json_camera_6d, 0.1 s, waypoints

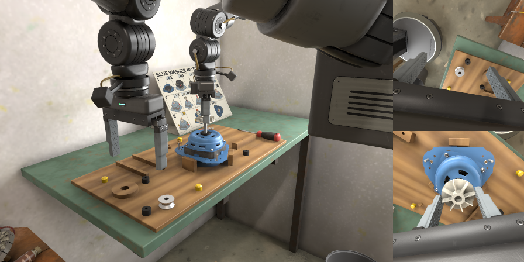R 28 -46 954, 1 95 32, 9 32 -94, 59. L -115 47 567, 1 95 32, -84 -16 51, 110. Base. Camera 430, -1 -95 -32
{"right": {"position": [0.028, -0.046, 0.954], "rotation": [0.996, -0.038, 0.077, 0.086, 0.320, -0.944], "gripper": 0.059}, "left": {"position": [-0.115, 0.047, 0.567], "rotation": [-0.535, 0.277, -0.798, -0.845, -0.163, 0.510], "gripper": 0.110}, "base": [0.000, 0.000, 0.000]}

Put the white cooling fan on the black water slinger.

{"right": {"position": [0.028, -0.037, 0.957], "rotation": [0.996, -0.038, 0.078, 0.086, 0.320, -0.944], "gripper": 0.053}, "left": {"position": [-0.116, 0.048, 0.567], "rotation": [-0.536, 0.289, -0.793, -0.844, -0.167, 0.510], "gripper": 0.110}, "base": [0.000, 0.000, 0.000]}
